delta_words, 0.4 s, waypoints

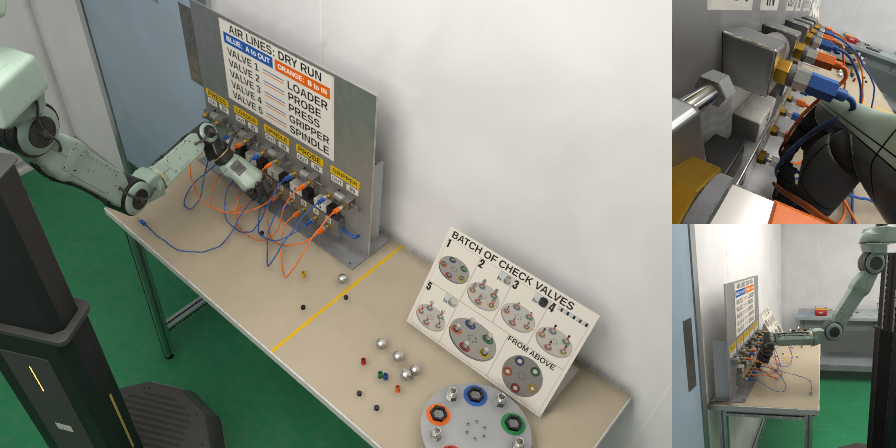R -234 1401 1572, 27 94 20, 70 -5 -71, 0, tips 19 43 129, 25 68 133, 8 54 75, -14 52 67. Base. Camera 1464, 0 70 71, 100 0 0

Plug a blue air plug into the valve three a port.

R right 2 down 1 away 3 tipaway 0t506519489i504480486m500500500r500500500 B500500500
